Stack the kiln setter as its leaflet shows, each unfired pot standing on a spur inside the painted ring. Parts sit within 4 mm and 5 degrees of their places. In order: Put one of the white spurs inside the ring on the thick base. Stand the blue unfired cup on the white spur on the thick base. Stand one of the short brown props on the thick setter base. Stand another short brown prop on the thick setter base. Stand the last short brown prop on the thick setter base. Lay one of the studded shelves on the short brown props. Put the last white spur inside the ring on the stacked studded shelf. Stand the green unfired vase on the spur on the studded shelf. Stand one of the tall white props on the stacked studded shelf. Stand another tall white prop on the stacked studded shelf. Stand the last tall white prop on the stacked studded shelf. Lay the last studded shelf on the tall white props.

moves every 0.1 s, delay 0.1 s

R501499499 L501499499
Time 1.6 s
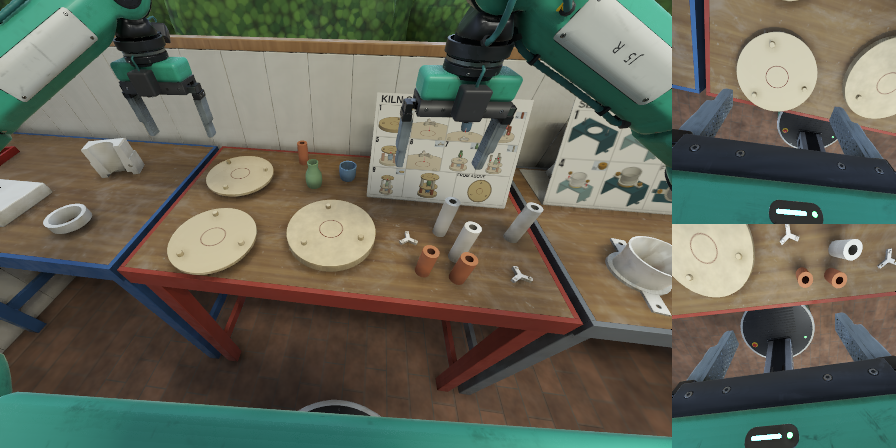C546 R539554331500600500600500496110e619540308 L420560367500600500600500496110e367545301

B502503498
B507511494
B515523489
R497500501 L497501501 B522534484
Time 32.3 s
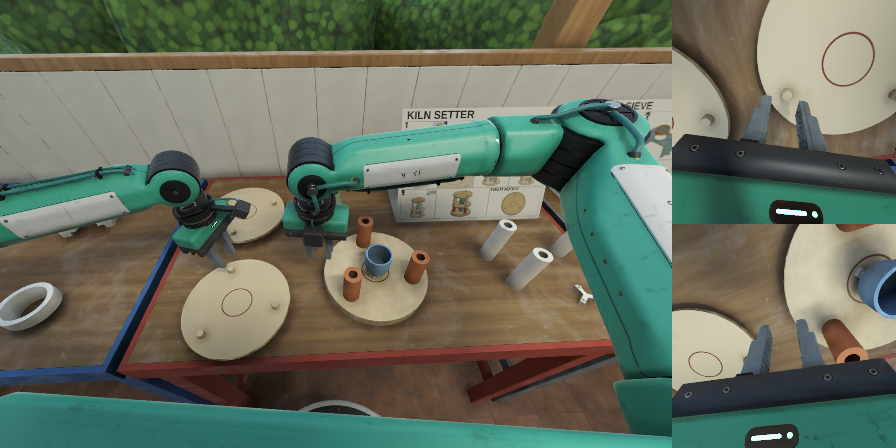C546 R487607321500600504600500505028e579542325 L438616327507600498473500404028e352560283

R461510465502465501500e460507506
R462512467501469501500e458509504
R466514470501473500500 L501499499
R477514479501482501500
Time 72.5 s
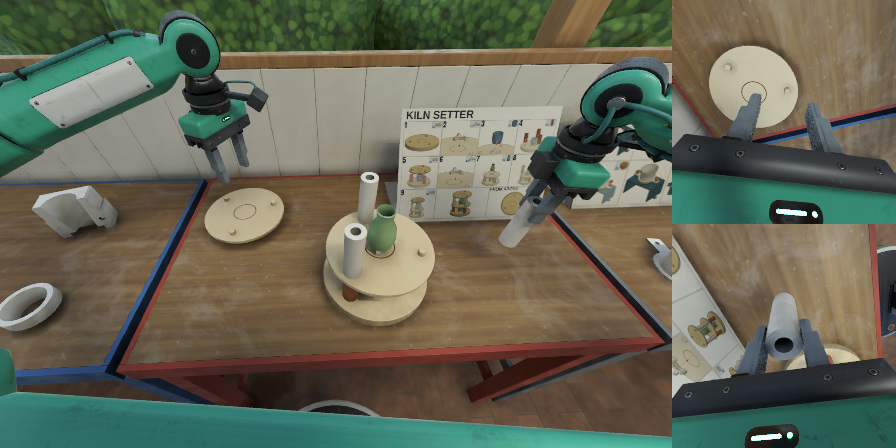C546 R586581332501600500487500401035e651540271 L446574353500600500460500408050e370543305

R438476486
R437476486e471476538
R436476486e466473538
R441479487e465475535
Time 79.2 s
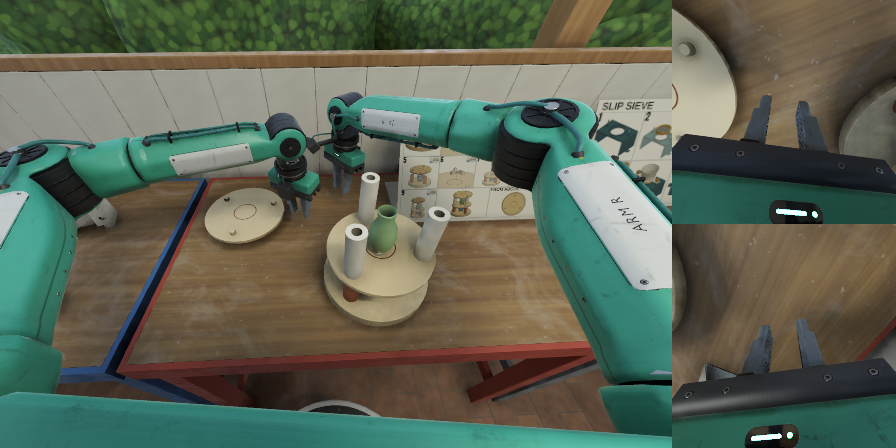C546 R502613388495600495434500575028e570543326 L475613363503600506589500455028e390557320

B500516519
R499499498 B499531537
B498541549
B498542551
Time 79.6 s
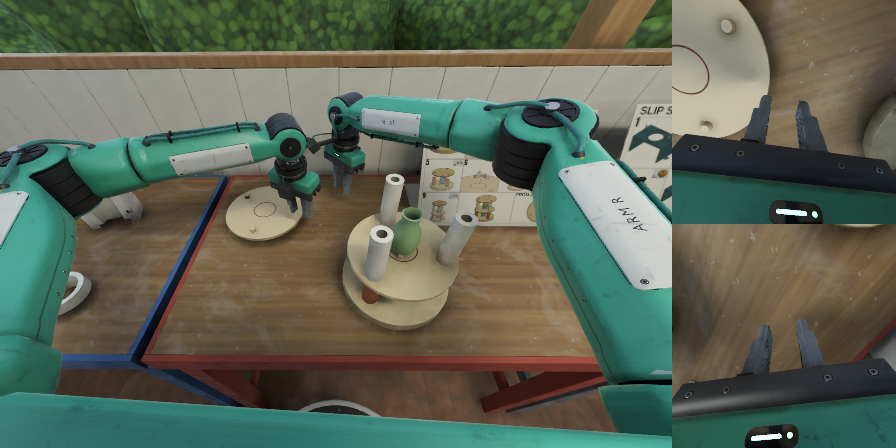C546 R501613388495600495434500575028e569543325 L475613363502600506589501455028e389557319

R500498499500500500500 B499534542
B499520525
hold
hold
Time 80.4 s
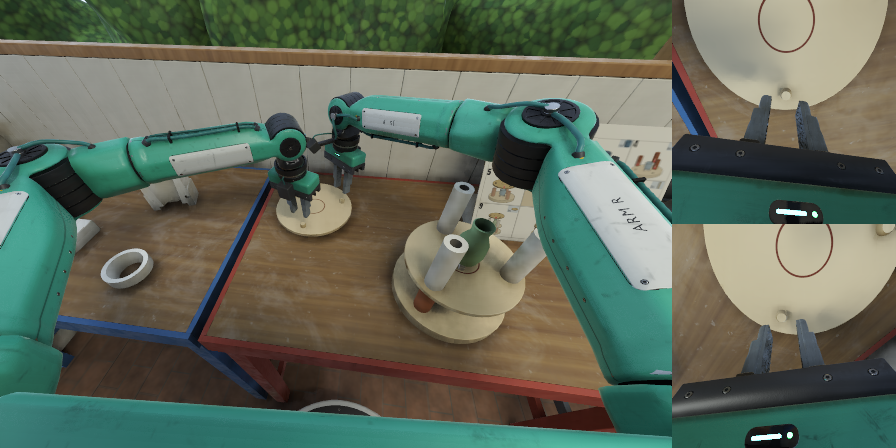C546 R502613388495600495434500575028e570543325 L475613363503600506589500455028e390557320

hold
R502500498 L502500499
R503508498 L502508498
R504516497 L503517497
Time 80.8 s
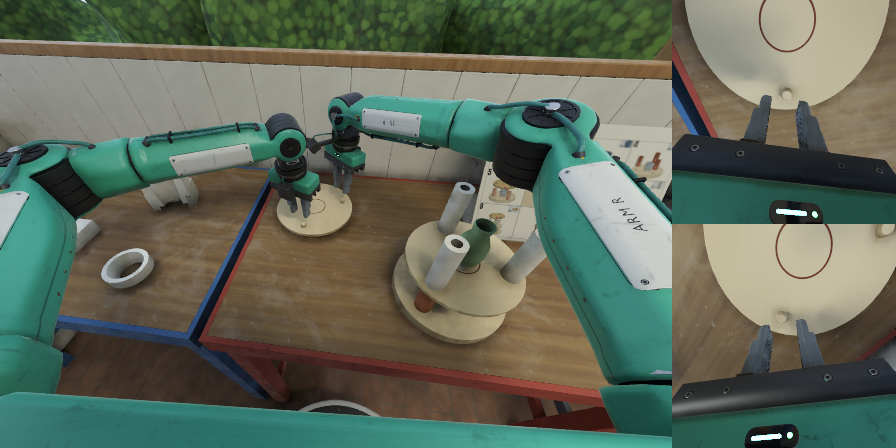C546 R502614388495600495434500575028e570543326 L475614363503600506589500455028e390557320

R504522497 L504523497
R503523498 L503523497
R501517498 L501516497
R500509498 L501509498
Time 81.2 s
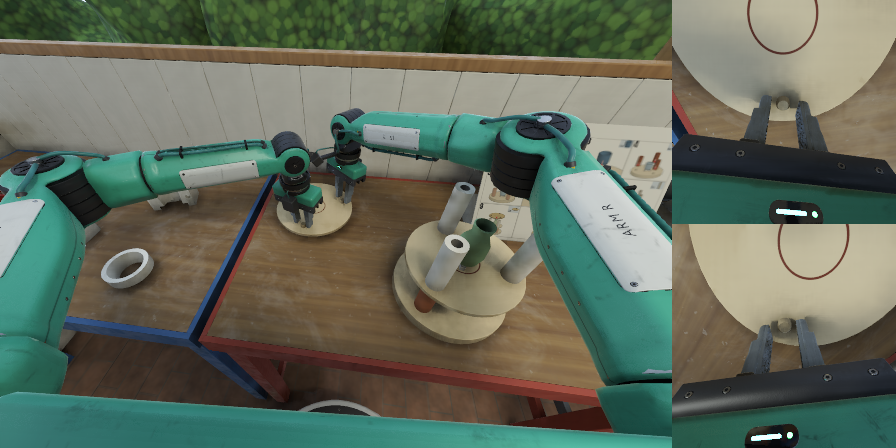C546 R504623388495600495434501575028e571547326 L477623362503600506589500455028e391561320

R500504498 L500504498
hold
L500500499
R501500499500500500472 L501500499500500500472
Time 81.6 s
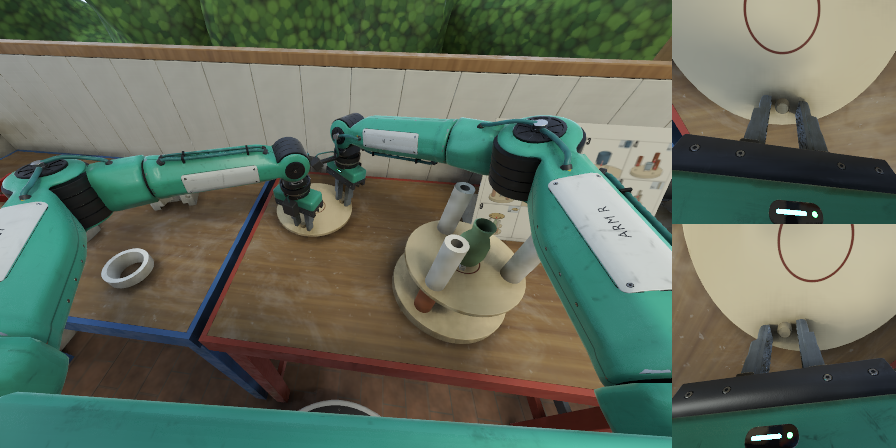C546 R504625388495600495434500575028e571549326 L477625362503600506589500455028e391563320

hold
hold
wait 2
R501496499 L500496499
R501491499 L500490499
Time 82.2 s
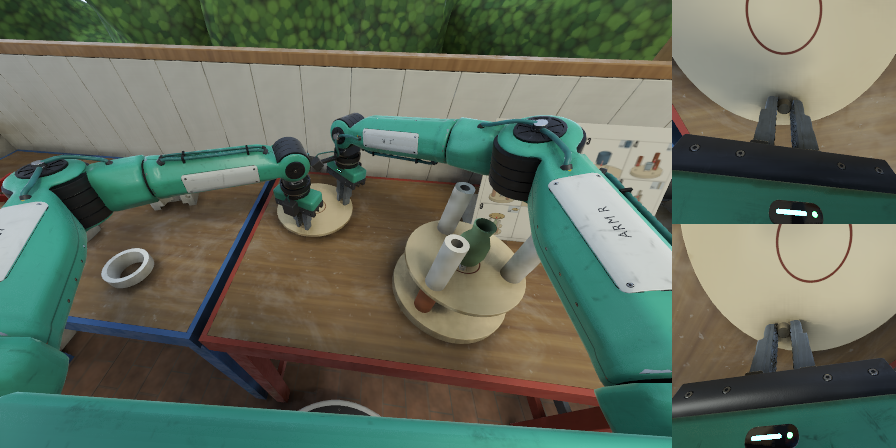C546 R504625388495600495434500575016e571549326 L477625362503600506589500455016e391563320

R502481499 L501480499
R503470498 L501470498e502484502
R504461495 L503461497
R506454493501501501500 L504455495501501501500
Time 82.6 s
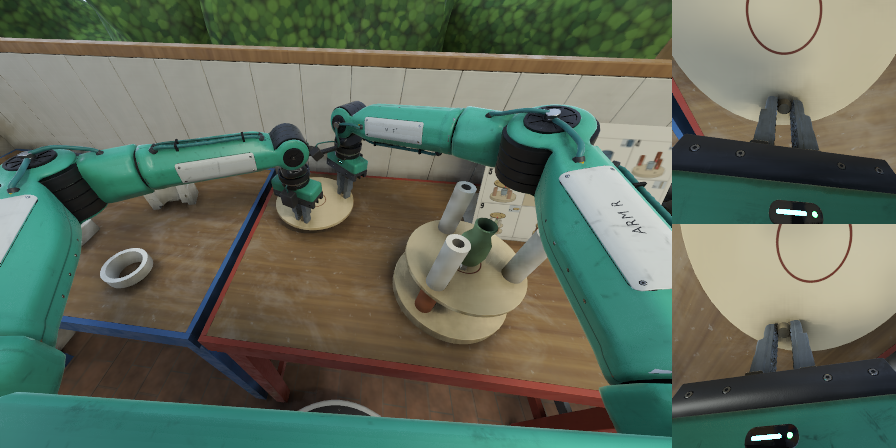C546 R504616387495600495434501575016e572544325 L477615362503600505589499455016e391559320

R509451491500502501500 L507451493501502500500
R513451487500502500500e515472493 L511451490501502500500
R517454483500503500500e521471490 L516453487501503500500
R521456480500504500500 L520455484501504501500
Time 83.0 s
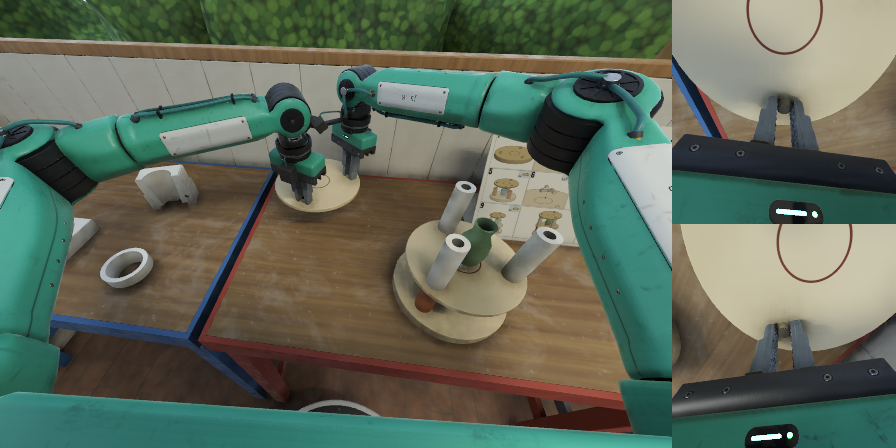C546 R508597383495600495437500577016e578534323 L480597359504600505588499452016e392551320

R525460476500504501500 L523459481501504500500
R527462474500505501500 L524461480501505500500
R529464471500506501500 L525464478501506500500
R530465470500507500500 L526467477501507500500
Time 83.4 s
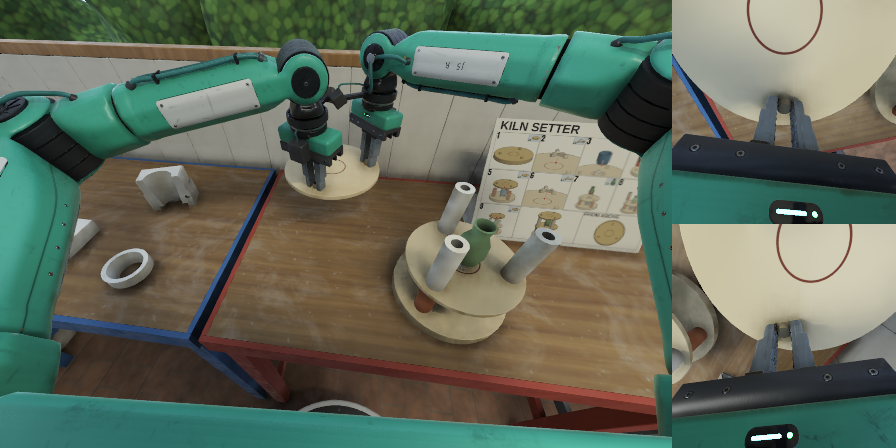C546 R519581374494600496442500582016e592523316 L489580351503600505584500446016e398542323

R531468468500507500500 L527470476501508500500e523483505
R531471466500508500500 L528473475501509500500e524481504
R533474464500509501500 L528476474501509500500
R534476463499509501500 L528477473501509500500
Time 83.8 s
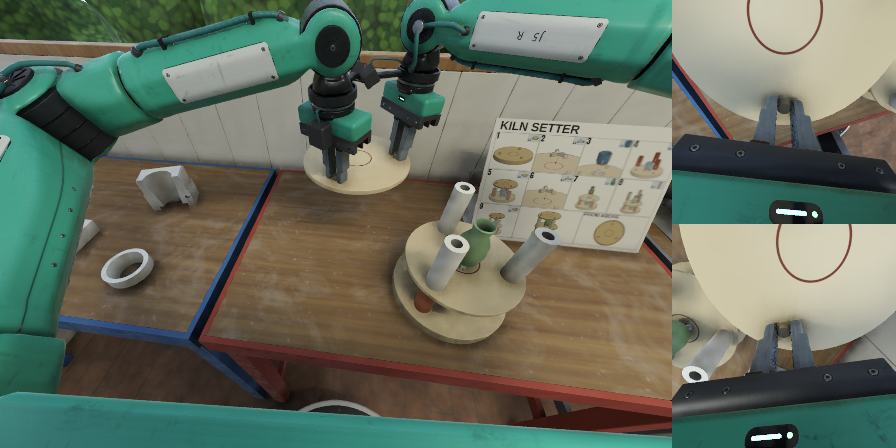C546 R533569361495600497452500588016e607515306 L501569341504600505578500437016e407534325

R535479462499509501500 L529480473500510500500
R535481462500509500500 L530482474500510500500
R535482461500509500500 L531483474500510500500
R534483461500509500500 L530484474501510500500
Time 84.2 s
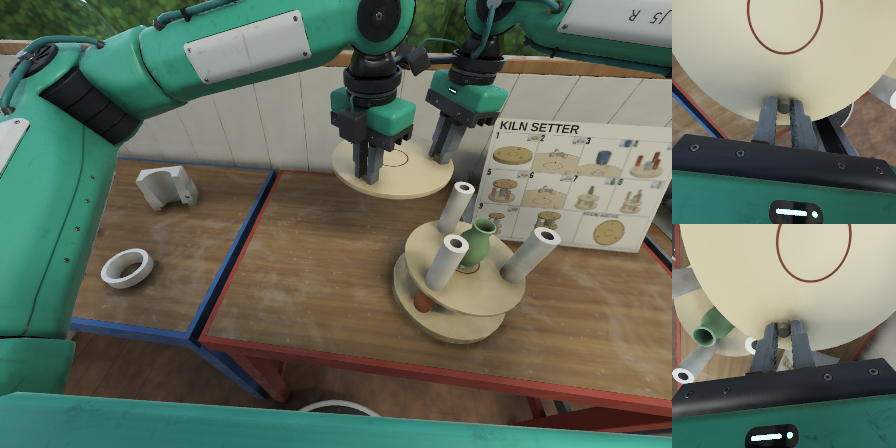C546 R550560343494600498467500594016e628512289 L515560329505600504567500426016e422527327

R533484461500509501500e532503463 L530485474501510500500
R533485461500509501500e530504461 L531486474501509500500
R533486461500508500500 L531488473501509500500
R533488462500508500500 L532491473501509499500
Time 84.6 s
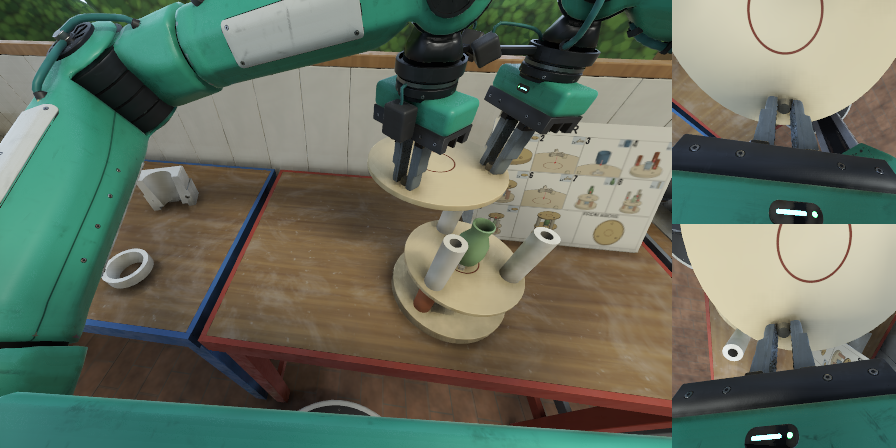C546 R563555329493600499478500598016e638513276 L527555320505600504557500418016e433524327

R531491464500507500500 L530494475500508499500e532493496
R528495468500506501500 L528497477500507500500e531493495
R523502473500505501500 L523503480501505500500
R517509479500504501500 L518510483501504500500
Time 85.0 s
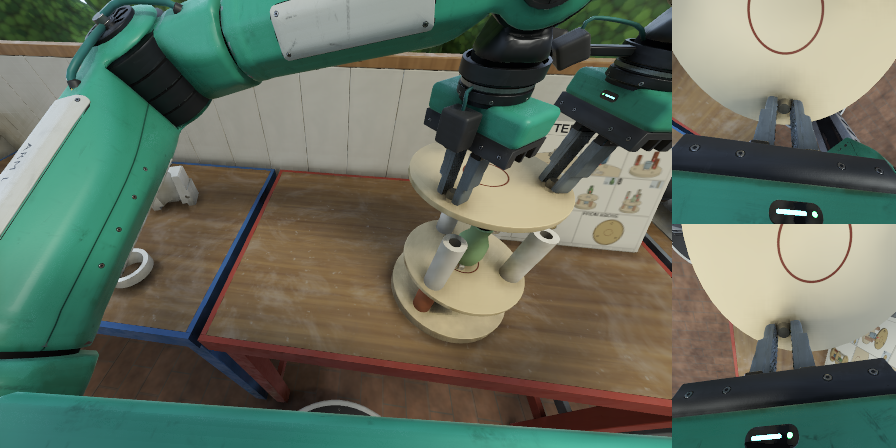C546 R576553315494600499489500599016e649520261 L540554310505600503548500412016e446520326

R510514486 L511515489500503499500
R504516491500501500500 L506517493
R500514496 L501514496
R498510498 L499509498
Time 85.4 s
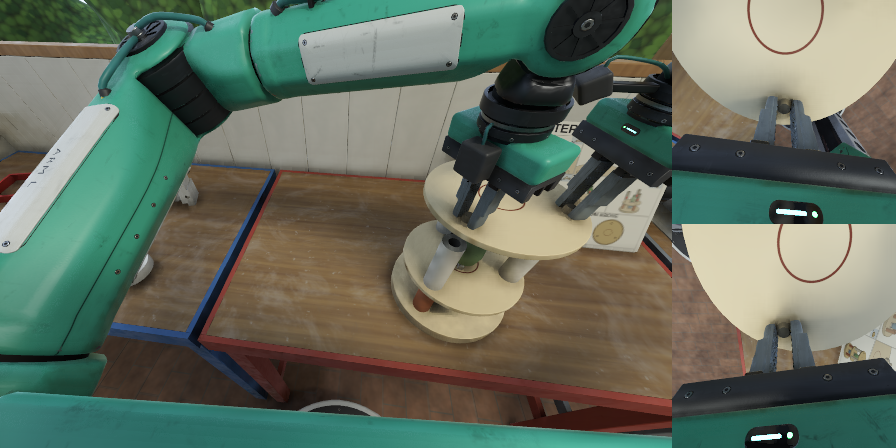C546 R581560310494600499492501600016e654527254 L544561306506600502545499411016e452523326

R498504499 L499503499501500500500
hold
L499498499
hold
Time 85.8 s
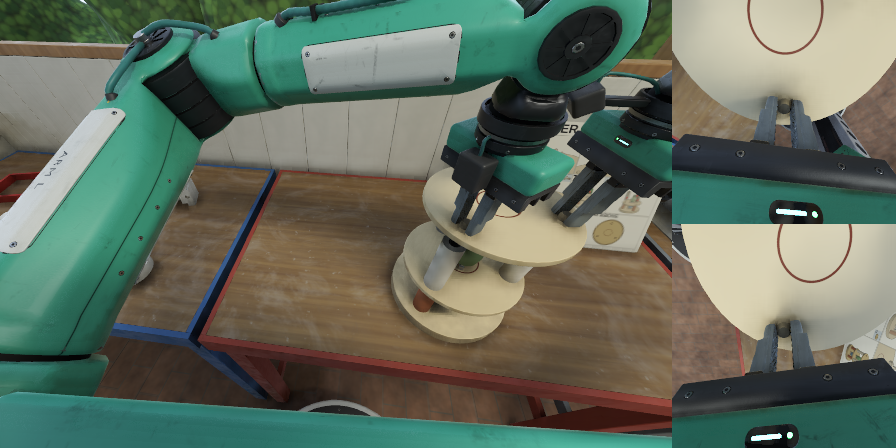C546 R581563310493600499492501600016e655528253 L544563306506600502545500411016e452525326

R498499500 L499499499
R497503500502500501500 L498503499503500500500
R496508500504499501500 L497508499504500500500
R496509500 L498509499
R497507500 L499507499502500500500
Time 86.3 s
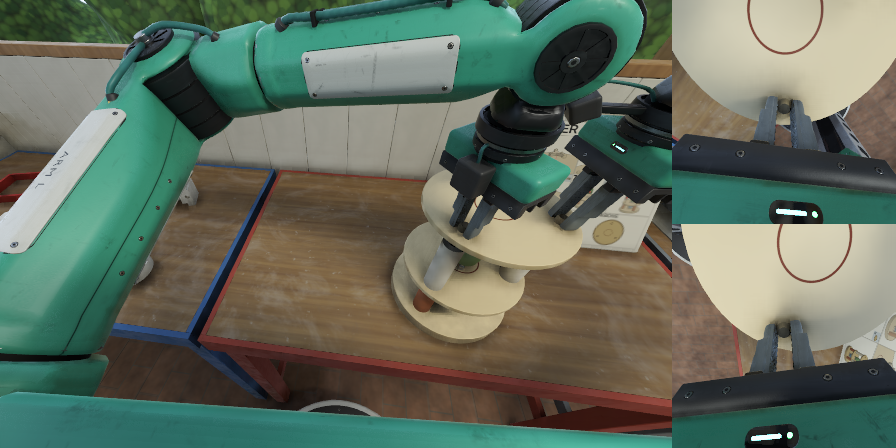C546 R581565310493600501492498600016e655530252 L544565306505600505545502411016e452525326

R497505500 L499506499
R498504499 L500505499
R498503499 L500504499
R498503500501500501500 L499503499
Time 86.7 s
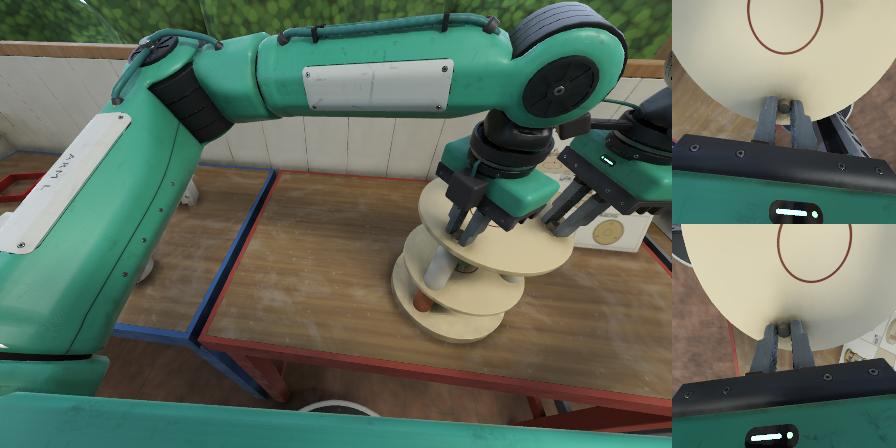C546 R581568310493600502491497600016e656531252 L544568306505600506545503411016e452526327

R497501500 L499501499
hold
hold
R497500500501500500515 L499501499501500500515
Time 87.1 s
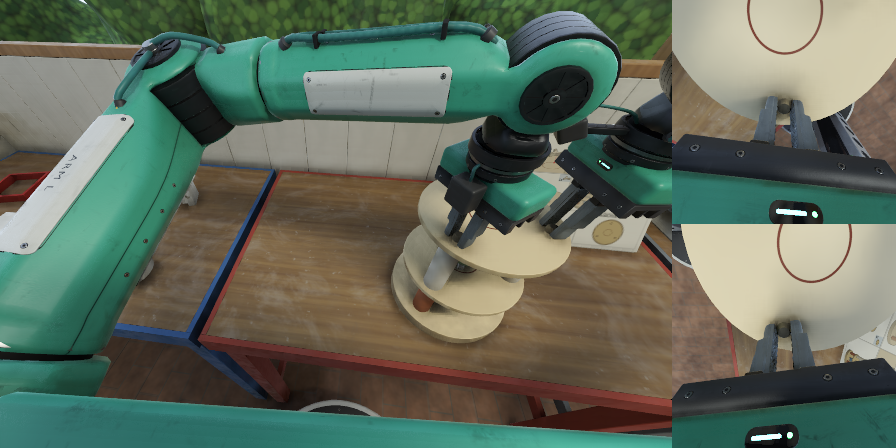C546 R581569310493600502491497600016e656532252 L544569306505600506545503411016e452527327

R497500500501500500512 L499501499501500500512
hold
L499502499500500500500
R499496499 L499497498
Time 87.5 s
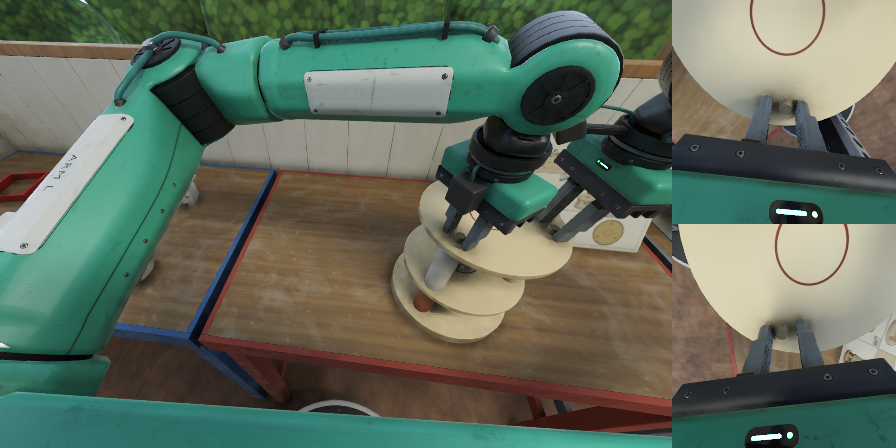C546 R581569310493600503491496600027e656532252 L544569306505600507545504411027e453527327

R500489499e499495499 L499489498
R499479493e498491497 L491483495
R497470483 L477482490
R496467472500500500500 L460484483e469489500
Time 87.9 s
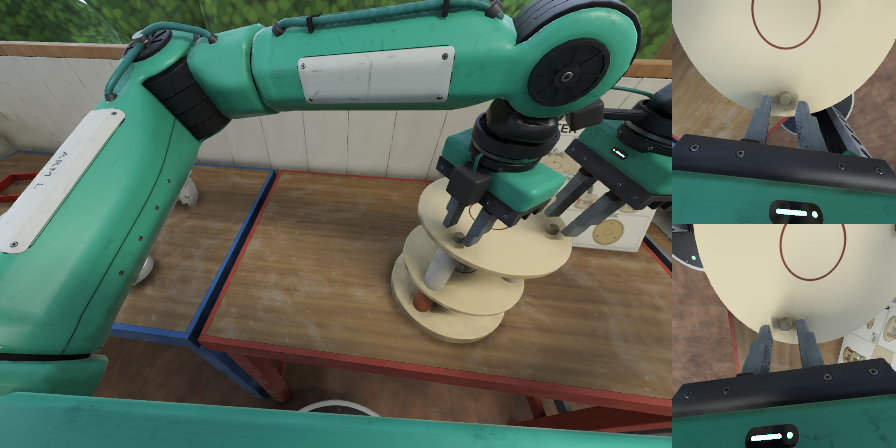C546 R581564309493600503491496600028e655530251 L542565305505600506545503411028e452525326

R496467460 L447485476
R496470452 L443488473
R497472448 L446491473
R497475451 L458495477
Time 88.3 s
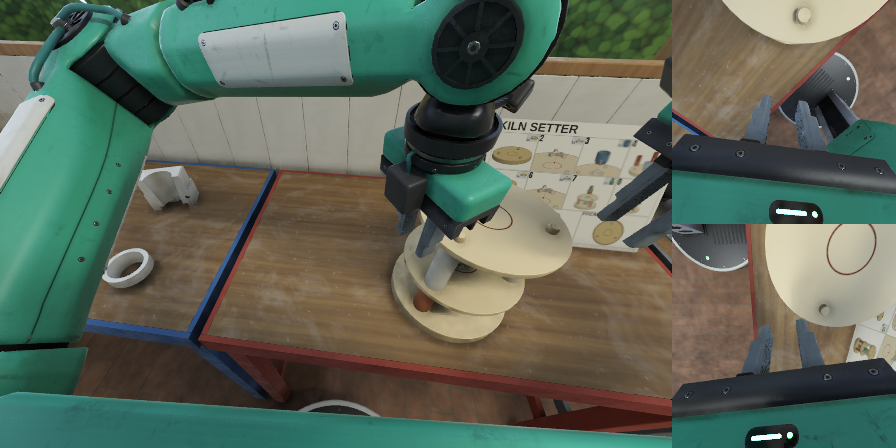C546 R580550292492600504491496600028e657529245 L521559295506600507545504411028e436521326

R498478457e502499485 L471497483
R498483467e501497488 L483499490
R498489477 L492499496
R498494486
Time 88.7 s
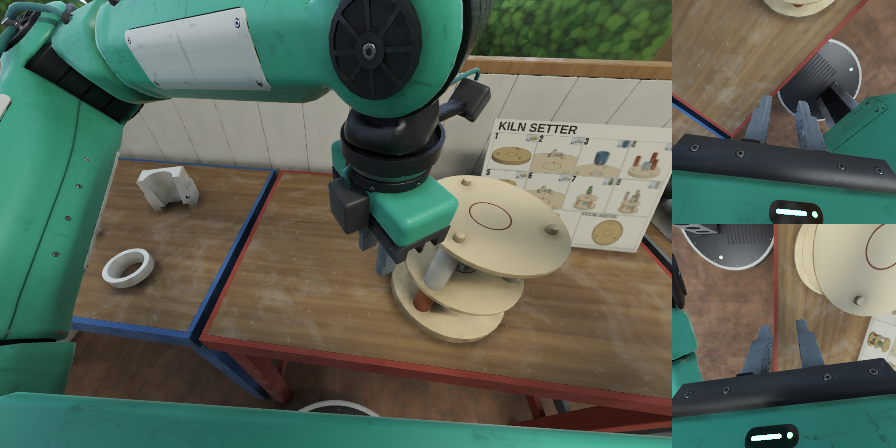C546 R580542276492600504491496600028e658529239 L511559289505600507545504411028e426520326

R498497494
hold
hold
hold
hold
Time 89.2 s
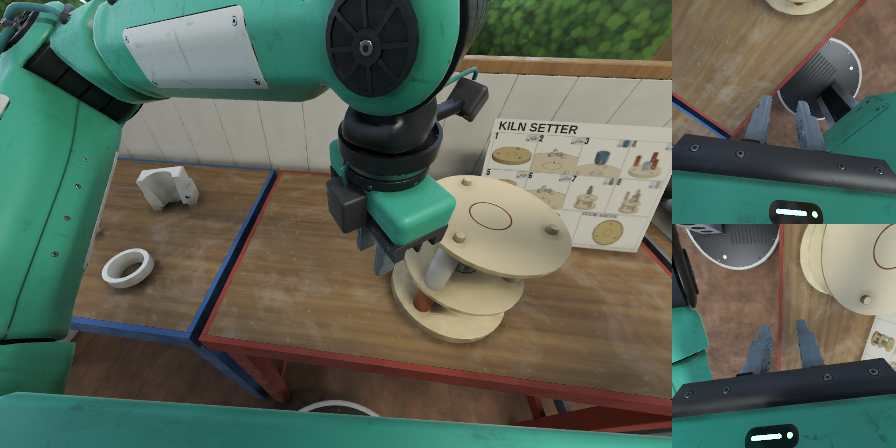C546 R579541273492600503491496600028e658529238 L511559289505600506545503411028e426520325

R497499499 L497500499
R496499499 L496500499
hold
R498499499
hold
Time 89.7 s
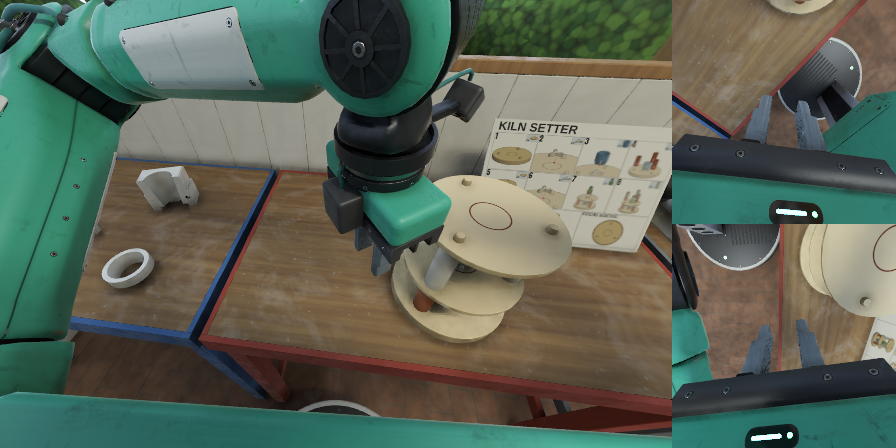C546 R579541273492600503491497600028e658528238 L510559289505600506545503411028e425520325

hold
hold
hold
hold
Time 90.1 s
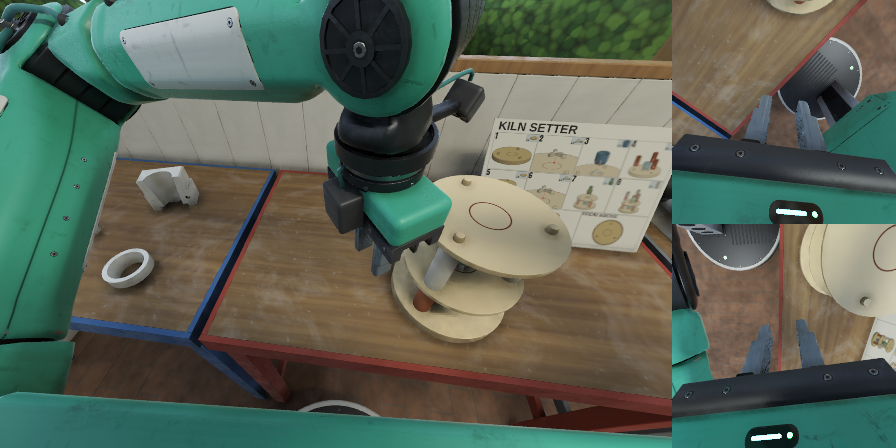C546 R579541274492600503491497600028e658528238 L510559289505600506545503411028e425520325

hold
hold
hold
hold
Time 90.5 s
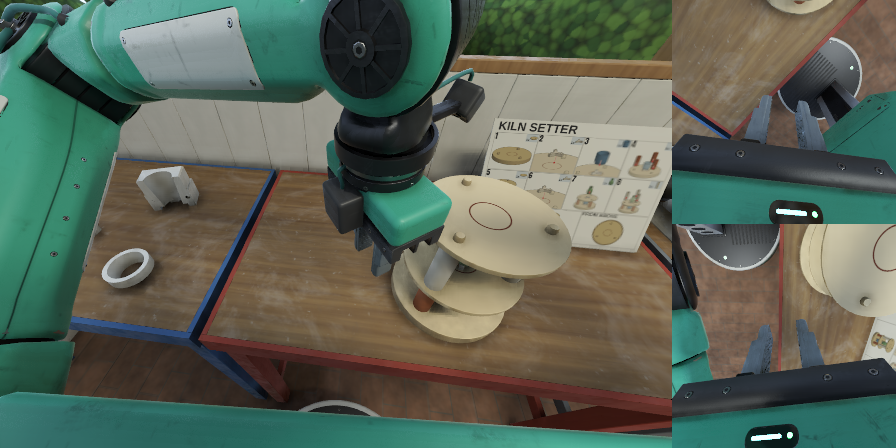C546 R579541274492600503491497600028e658528238 L510559289505600506545503411028e425520325

done
